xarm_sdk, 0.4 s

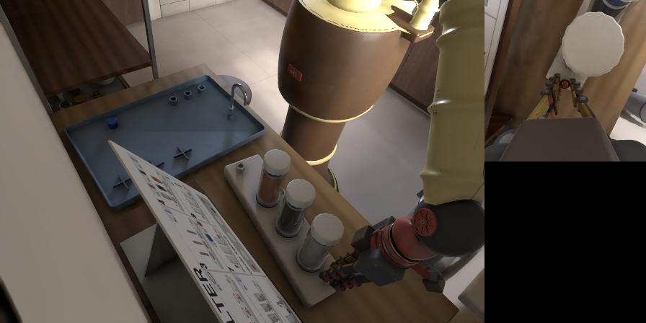R 543 527 107, 9 -22 -97, -92 -40 1, 20. Base. Camera 873 583 720, -42 -48 -77, -81 58 8
arm.set_servo_cartesian([542.6, 527.4, 106.7, 179.7, -13.9, -66.5])
arm.set_gripper_position(129)
base.move(0.0, 0.0, 0.0)

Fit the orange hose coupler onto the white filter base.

arm.set_servo_cartesian([543.2, 526.4, 88.0, 179.7, -13.9, -66.5])
arm.set_gripper_position(74)
base.move(0.2, 0.0, 0.0)
